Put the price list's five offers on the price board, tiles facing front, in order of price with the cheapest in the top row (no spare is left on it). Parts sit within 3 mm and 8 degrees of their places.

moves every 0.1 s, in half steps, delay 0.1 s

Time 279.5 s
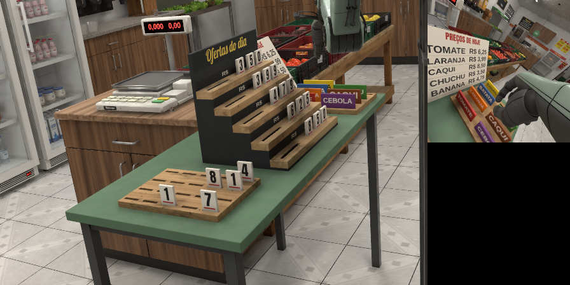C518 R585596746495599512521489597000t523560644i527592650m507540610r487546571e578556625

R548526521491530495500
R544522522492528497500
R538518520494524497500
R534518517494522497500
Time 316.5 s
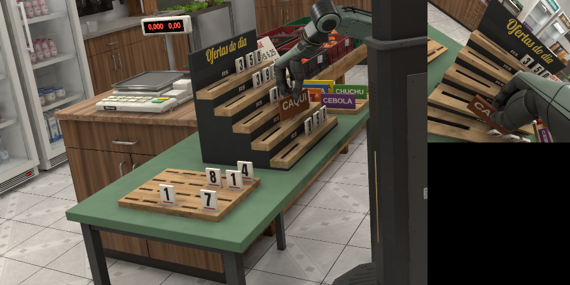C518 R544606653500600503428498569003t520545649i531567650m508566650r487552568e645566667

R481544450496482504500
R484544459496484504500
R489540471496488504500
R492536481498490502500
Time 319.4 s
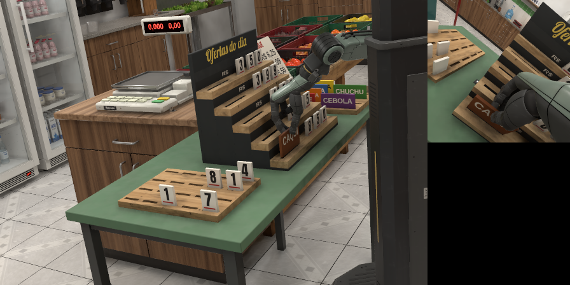C518 R538625641498600498412499547003t520545649i531567650m509566650r487552568e645566668

R500504502
hold
R500504498
R500506498
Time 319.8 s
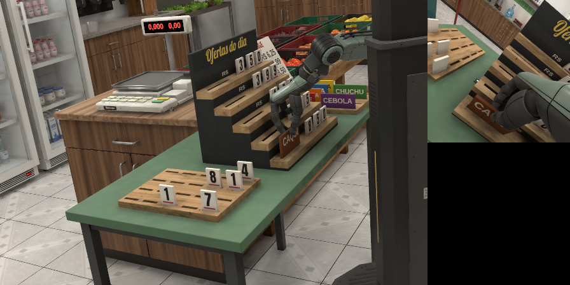C518 R538626641499600498412500547003t520545649i531567650m509566650r487552568e645567667

R500506498
R500506500
R500504500
R500502500
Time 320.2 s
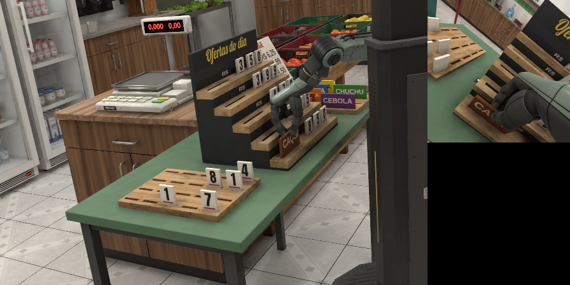C518 R538627641499600498412500547003t520545649i531567650m509566649r487552568e645567667

hold
hold
Rt500512497i499496499m499492496
Rt500504499i500499500m500497499
Rt500499500i500501500m500501500
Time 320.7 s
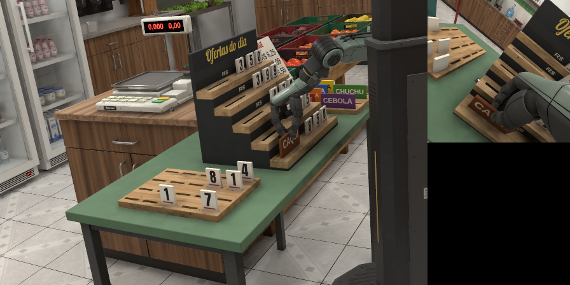C518 R538627641499600498412500547003t520544650i531568650m509566650r487552568e645567667

hold
Ri500501500m500501500
Rt500500499i500501500m500501500
Rt500497500i500503500m500503500
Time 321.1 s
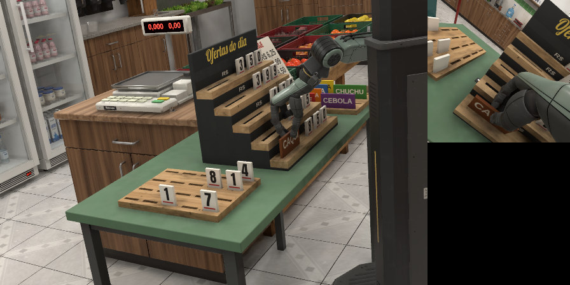C518 R538627641499600498412500547007t520543649i531569650m509568650r487552568e645567667

Rt500497499m500503499
Rt500497500r500499502
Rt500499500m500501500r500499506
Rt500501500i500499500r500497508
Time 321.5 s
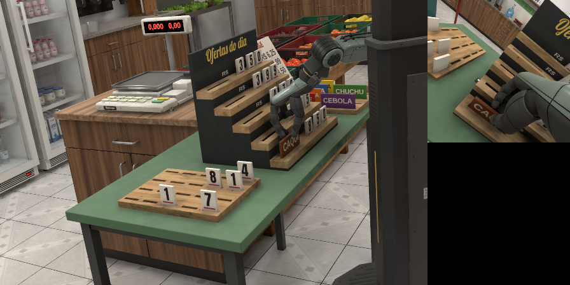C518 R538627641499600498412500547013t520540649i531572650m509571649r487551570e645567667

R500498500r500498508
R500494500r500499506
R502488498
R502484498r500500502
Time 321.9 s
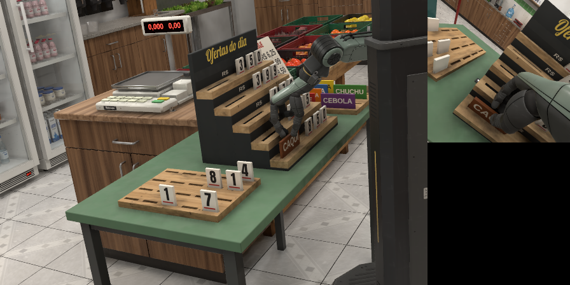C518 R538626641499600498412500547011t520541649i531571650m509571650r487549579e645567667

R502480500
R502482500
R502488500
hold
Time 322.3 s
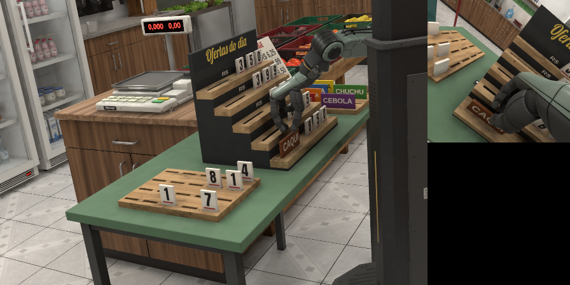C518 R538622640499600498412500547011t520541649i531571650m509571650r487548580e645566668

hold
hold
R500496500500502500500t500497500i500504500m499503500
R500490502500506500500t500493500i500507500m499507500
R501486508500508500500t500492500i500508500m500508500
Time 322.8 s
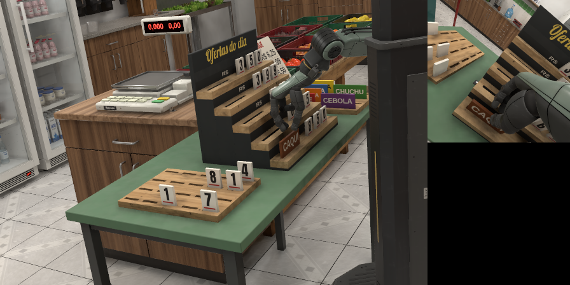C518 R538621641499600498413500549017t520538649i531574650m508574650r487548580e645567668

R503484514502512500500
R506480521502516500500
R507478529500518498500
R510476541500522498500
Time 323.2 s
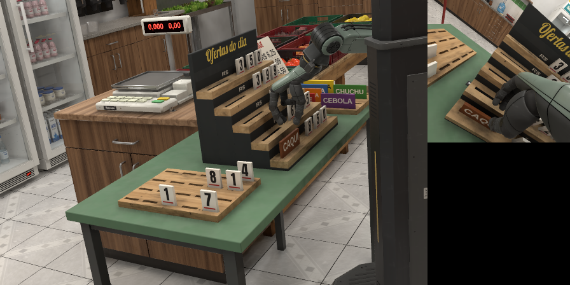C518 R540617645499600498419500558028t520533649i531579650m508580650r487548580e645567667

R513474551500524498500
R514470563500528498500
R517468571502530498500
R518466575502532498500
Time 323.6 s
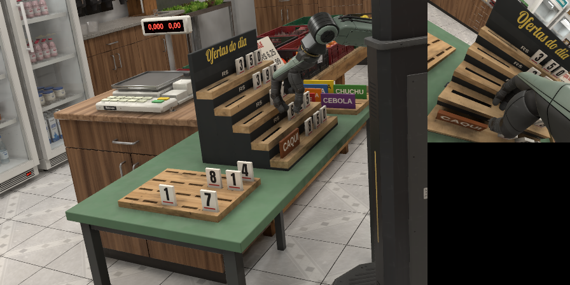C518 R543611659500600498432502574028t520533649i531579650m508580650r487548580e648566663

R518466575502534498500
R518468575502534498500
R517470573502534498500
R515470573502534496500
